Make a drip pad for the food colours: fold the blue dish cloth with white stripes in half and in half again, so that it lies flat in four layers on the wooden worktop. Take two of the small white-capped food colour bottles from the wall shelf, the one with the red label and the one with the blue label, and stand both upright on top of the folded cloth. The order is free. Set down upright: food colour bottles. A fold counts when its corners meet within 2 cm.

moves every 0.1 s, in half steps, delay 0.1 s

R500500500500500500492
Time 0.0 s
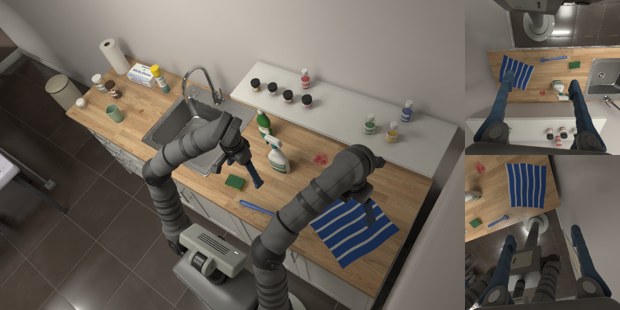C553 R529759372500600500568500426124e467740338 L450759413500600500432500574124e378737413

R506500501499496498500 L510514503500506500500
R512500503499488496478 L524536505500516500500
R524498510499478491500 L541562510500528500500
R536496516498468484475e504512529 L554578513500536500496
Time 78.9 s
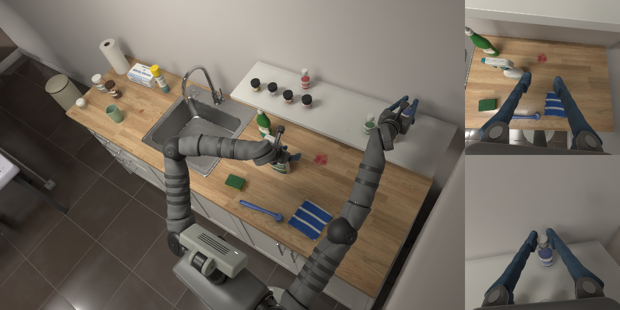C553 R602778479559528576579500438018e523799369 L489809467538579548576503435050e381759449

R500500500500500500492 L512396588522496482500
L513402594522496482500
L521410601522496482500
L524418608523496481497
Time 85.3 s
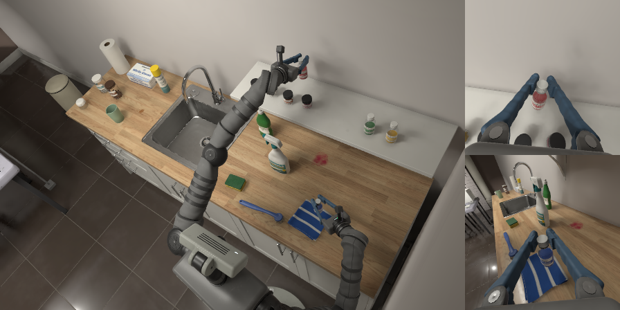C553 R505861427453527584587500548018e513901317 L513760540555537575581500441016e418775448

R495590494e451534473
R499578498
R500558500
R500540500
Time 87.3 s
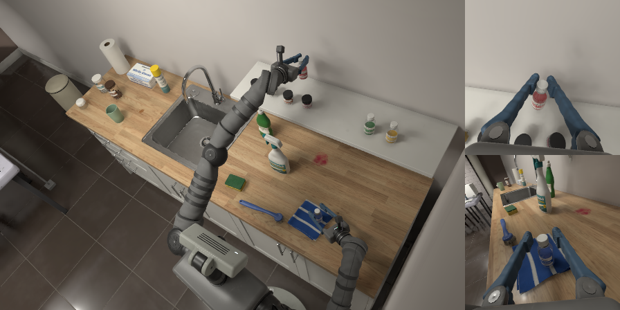C553 R505877427452527583587500550045e503907312 L513760540555537575581500441016e418775448

R506468488 L472498461500510500500
R515454487500504500500e527486500 L452498436499514498500e365460538
R531448488500512500500e526486501 L438500414497518500500
R549448492500522500500e520488500 L428502397497522502500
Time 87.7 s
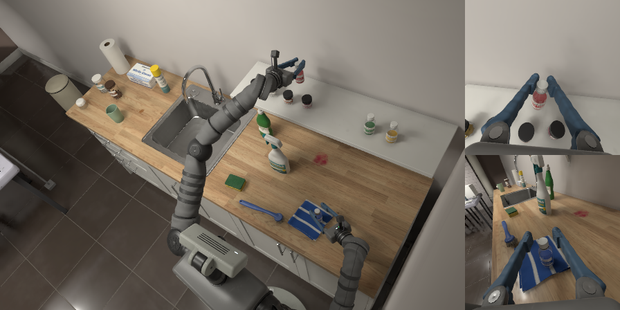C553 R509869424456528585589500546045e507905312 L505759528561536570575500434016e397769454

R563450494500530500500e517490500 L420502390497524502500
R570456499500536500500 L419502388497526502500
R576458499500538500500 L421502387498526501500
R569462500502536499500 L423506386498526501500
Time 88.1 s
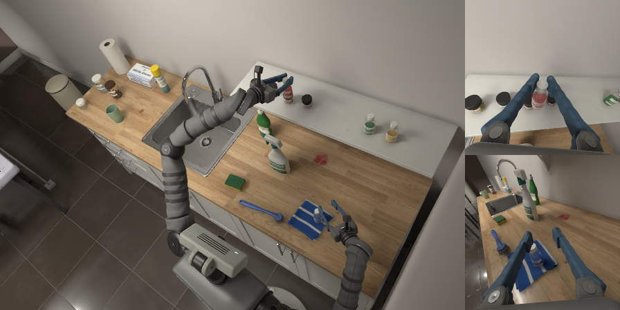C553 R522861424475528593597500525045e511903312 L491760508571536560565500424016e371767457

R559468500502530499500 L429518384498528501500
R542478500500522500500 L445538387498534501500
L464562393498540501500e417552518
Re495502506 L486584399498546501500e435562522
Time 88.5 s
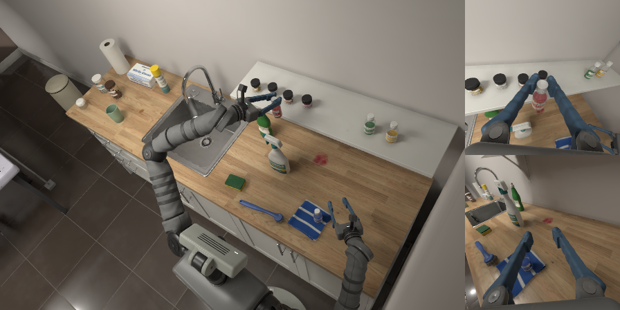C553 R528857424487528595599500514045e512902313 L482767488582537545548500412016e353774459

L501600406498548501500
R500500500 L511608413498548501500
L515610418498548501500
L515612418498548501500
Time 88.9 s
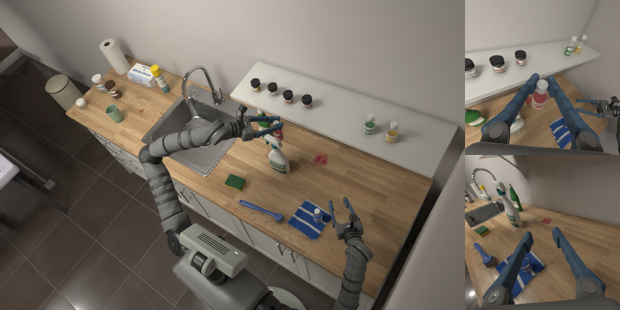C553 R528857424487528595599500514045e511902314 L483784474590537523524500403016e345786464

L515612418498548501500
L515612418500548500500e495562524
L515612418500548500500e504560522
L515612418499548498500e511562522
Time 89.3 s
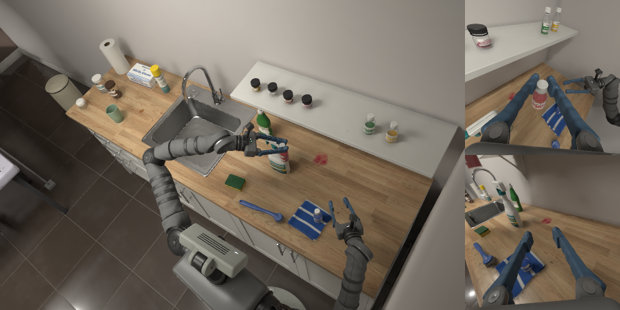C553 R528857424487528595599500514045e512902314 L486807458592538493492500400016e344797468

L515612418499548498500
L513610419500548500500
L513612419500548500500
L513610419500548500500
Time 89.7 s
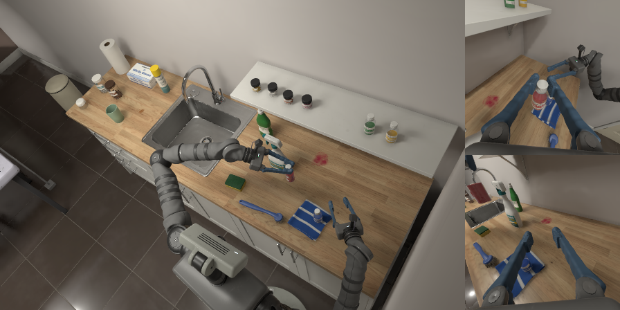C553 R528857424487528595599500513045e512902314 L488824445587538470467501406016e349809473

L512612417497548500500
L510610419500546500500
L511610423500544500500
L511608430500540500500e560568508
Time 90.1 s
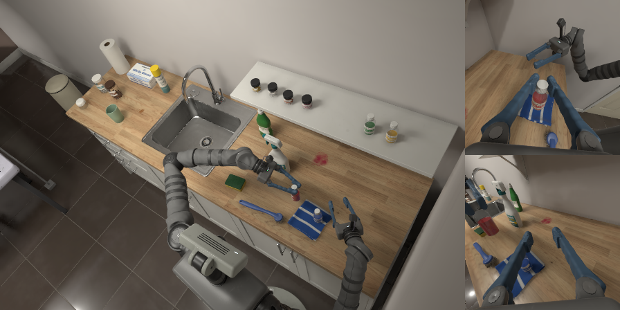C553 R528857424487528595599500513045e512902314 L490844430575538446441500419016e359824476

L511606440500534500500e555562505
L509602454500524500500e544556500
L508598467500514500500e533554498
L508592480500506500500e522548496
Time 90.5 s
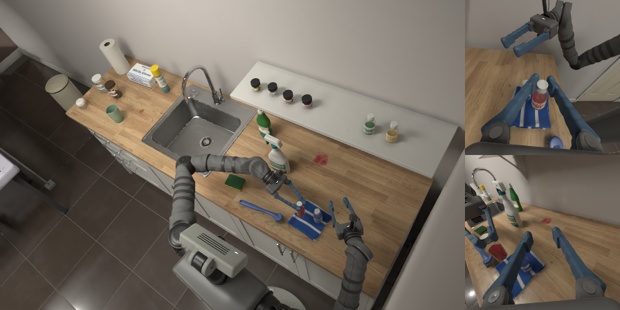C553 R528857424487528595599500513045e512902314 L493865421564537433428500431016e368835477

L508582487
L507568493
L504550495
L502530499
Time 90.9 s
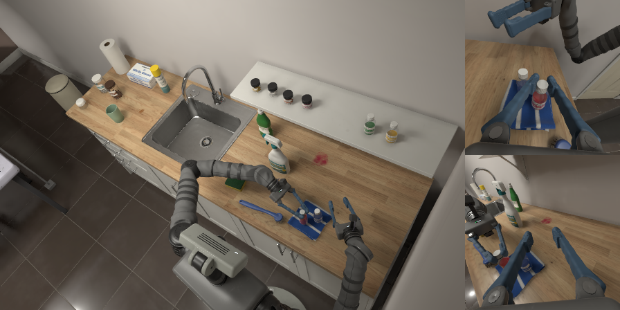C553 R528857424487528595599500514045e512902314 L494876419564537433428500431016e370842476

hold
hold
hold
L500500500500500500524
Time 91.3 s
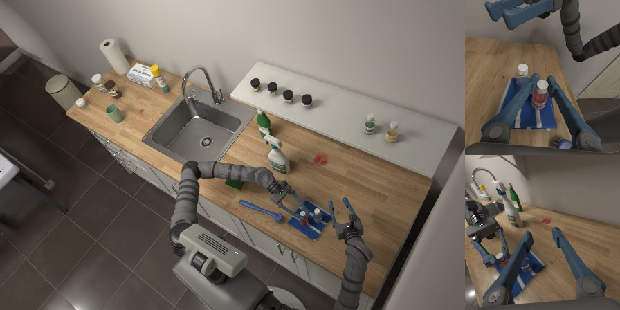C553 R528857424487528595599500514045e512902314 L494878419564537433428500431016e370843476

hold
hold
hold
hold
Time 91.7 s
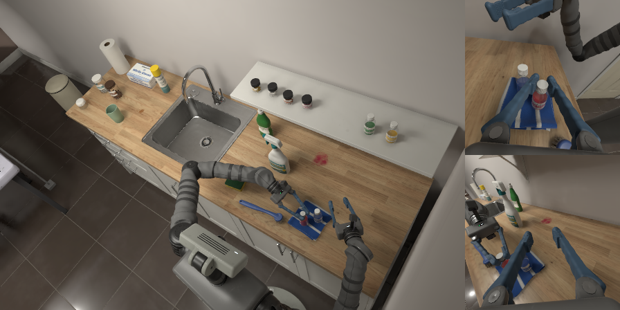C553 R528857424487528595599500514045e512902314 L494878419564537433428500431016e370843476

hold
hold
hold
hold
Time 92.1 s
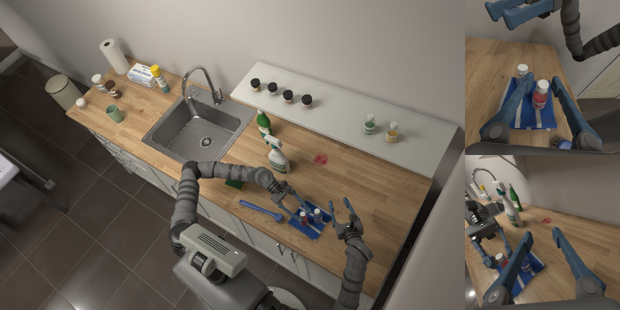C553 R528857424487528595599500514045e512902314 L494878419564537433428500431040e370843476

hold
hold
L494478505
L487454509
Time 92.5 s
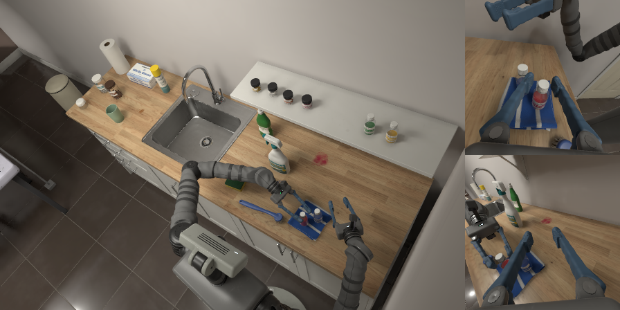C553 R528857424487528595599500514045e512902314 L493876420564537433428500431040e370842476

L483436510501500502500
L484436502504498505500
L492460476506492515500
L501488450510484525500
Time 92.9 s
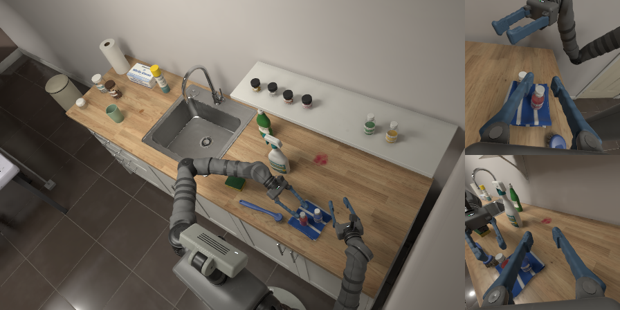C553 R528857424487528595599500514045e512902314 L491867420564541435429499429040e367834477

L506508429514480529500
L506516427516478533500e571354493
L506522429515478534500
L509532434515476534500
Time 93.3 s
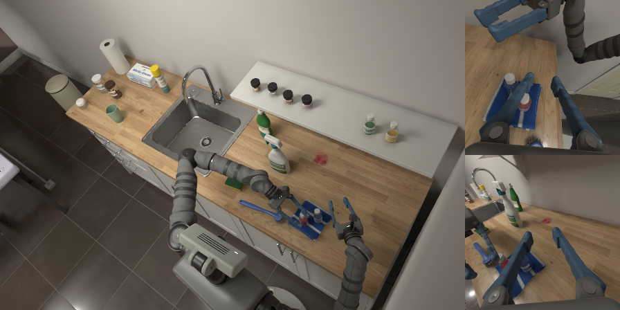C553 R528857424487528595599500514045e512902314 L492870405562560449441492419040e379811476

L515548442516476536500
L521562448516476536500
L530578456516476536500
L534584461516476533500
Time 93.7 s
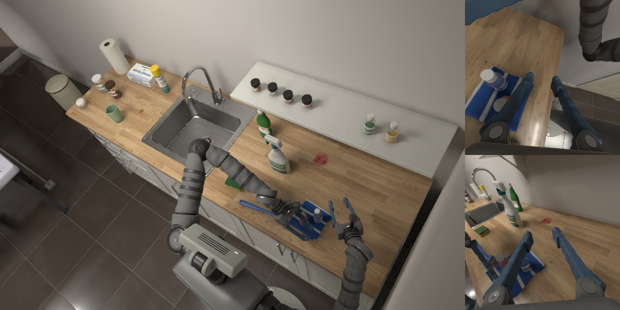C553 R528857424487528595599500514045e512902314 L496880397554575462454489412040e402791466

L533576467514480527500
L526560471511484522500
L514536482507490513500
hold
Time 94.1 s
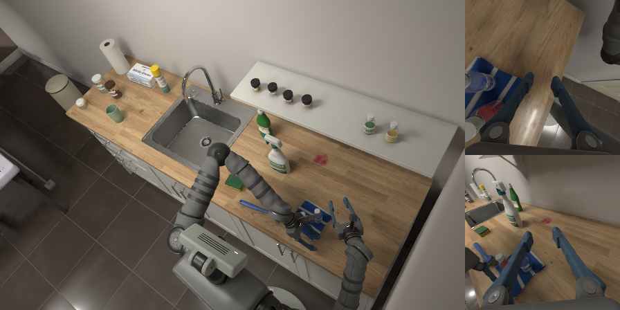C553 R528857424487528595599500513045e512902314 L501891391546585473465489407040e419792458

L502504499501498502500
hold
hold
L501512502
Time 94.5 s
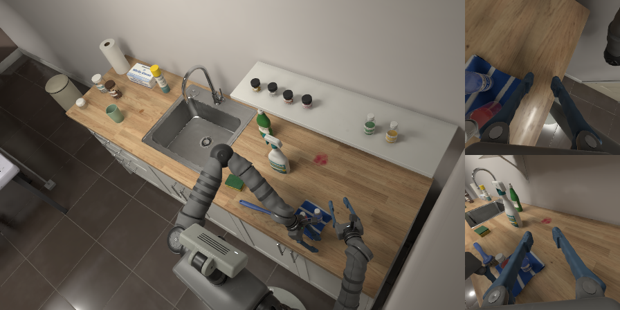C553 R528857424487528595599500514045e512902314 L501892391545585474466490407040e420792457

L504524505
L504530505e510518500
L502524503
L498520501
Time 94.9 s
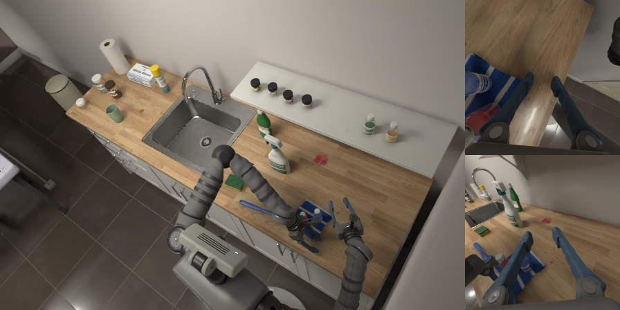C553 R528857424487528595599500514045e512902314 L501896392545585474465490407040e422795457

L498518501
L500512503
L499506506
L499504508
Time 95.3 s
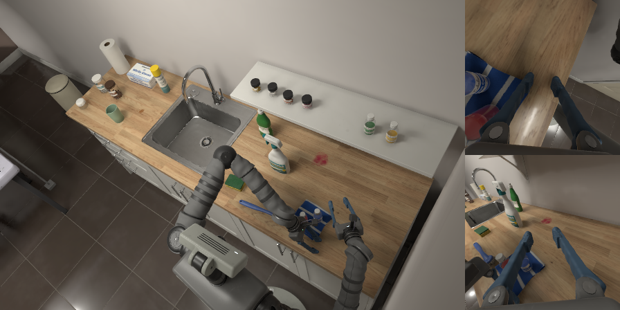C553 R528857424487528595599500514045e512902314 L501898392545585474465490407040e422797458

L499504508
hold
hold
hold
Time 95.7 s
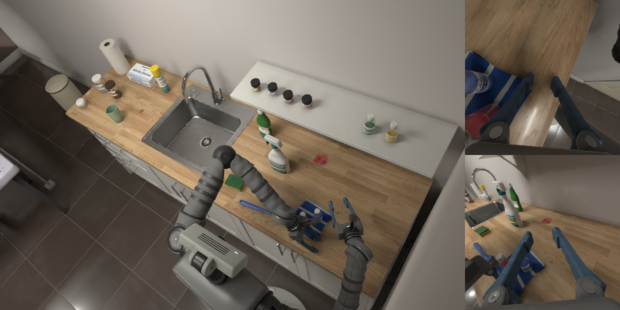C553 R528857424487528595599500514045e512902314 L501898393545585474465490407040e421797458

hold
hold
hold
hold
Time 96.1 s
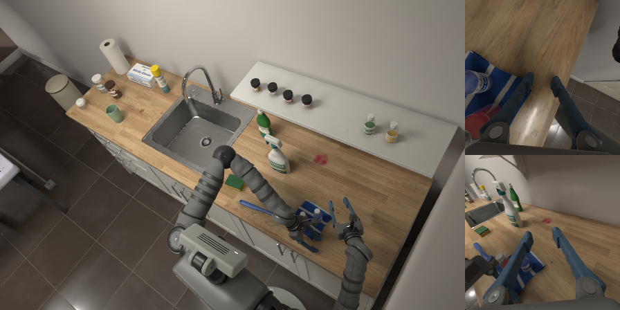C553 R528857424487528595599500514045e512902314 L501898393545585474465490407040e421797458

hold
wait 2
L500486500
L499466498
L495434496e477448492
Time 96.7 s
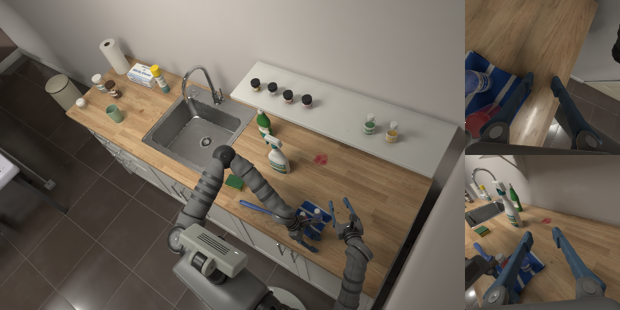C553 R528857424487528595599500514045e512902314 L501896393545585474466490407040e421795458

L488412497e464432491
L479390498
L471382504
L451388521
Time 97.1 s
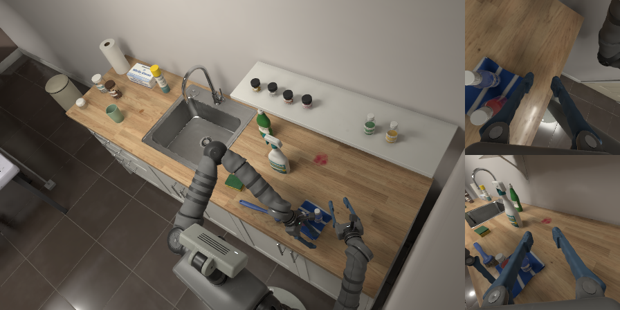C553 R528857424487528595599500514045e512902314 L498878393546585474466490407040e412783457

L433404541
L416430561
L407452572e360500539
L401468579e353514535
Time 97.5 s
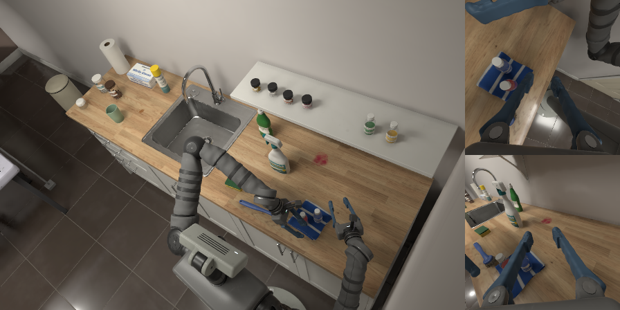C553 R528857424487528595599500514045e512902314 L482863404546585474466490407040e389778463

L401474579e352524528
L413478570
L429482556
L457490533
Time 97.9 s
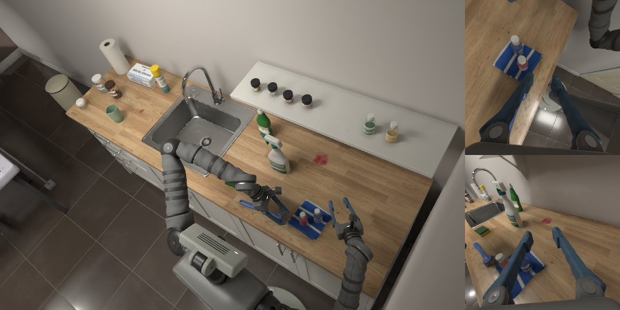C553 R528857424487528595599500514045e512902314 L468859415546585474466490407040e365783467

L480498517
hold
hold
hold
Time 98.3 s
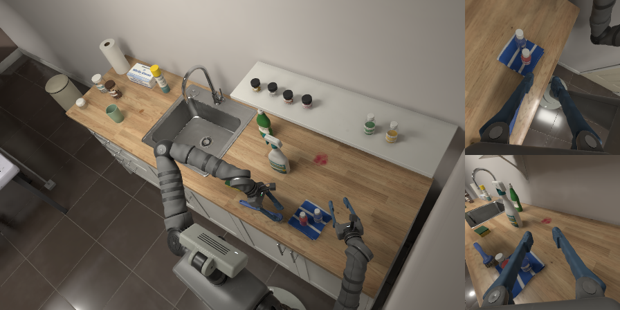C553 R528857424487528595599500514045e512902314 L466858417545585474465490407040e362784467

L500500500
hold
hold
hold
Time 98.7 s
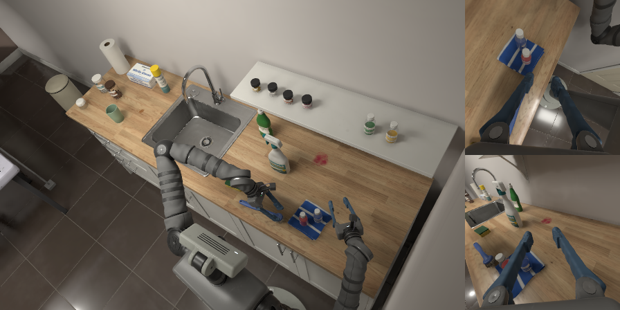C553 R528857424487528595599500514045e512902314 L466858417545585474466490407040e362784467

hold
hold
hold
hold
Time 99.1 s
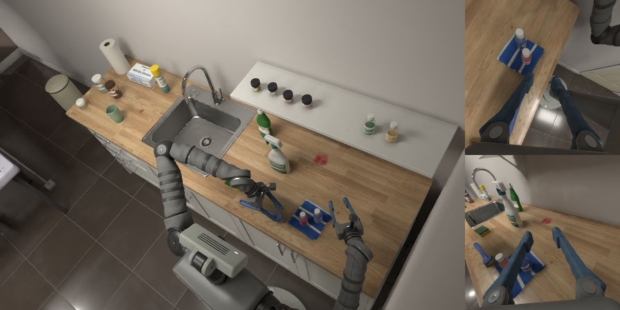C553 R528857424487528595599500514045e512902314 L466858417545585474466490407040e362784467

done
